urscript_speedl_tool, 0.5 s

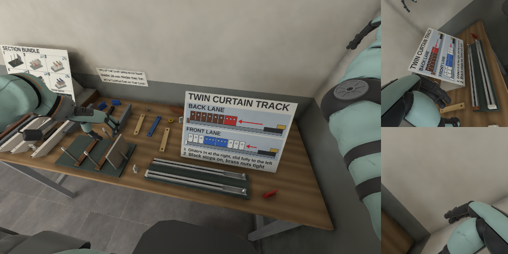R 478 182 439, 0 100 0, 20 0 98, 81, tips 13 -10 103, 18 89 104, 3 89 105. L -259 360 287, 0 100 0, -91 0 -42, 25, tips 13 -21 104, 18 -58 105, 4 -60 105. Base. Head 12 46. Camera 624, -1 75 66, 100 1 0

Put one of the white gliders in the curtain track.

speedl(in_tool([0.000, 0.000, 0.000, 0.00, 0.00, 0.00]), a=5) # right
rq_move(0) # right
set_thumb([0.000, 0.000, 0.000]) # right
set_index([0.000, 0.000, 0.000]) # right
set_middle([0.000, 0.000, 0.000]) # right
speedl(in_tool([0.007, -0.032, 0.156, 0.00, 0.00, 0.65]), a=5) # left
rq_move(166) # left
set_thumb([0.000, 0.000, 0.000]) # left
set_index([0.000, 0.000, 0.000]) # left
set_middle([0.000, 0.000, 0.000]) # left
set_base([0.000, 0.000, 0.000])
set_head([0.00, 0.00])
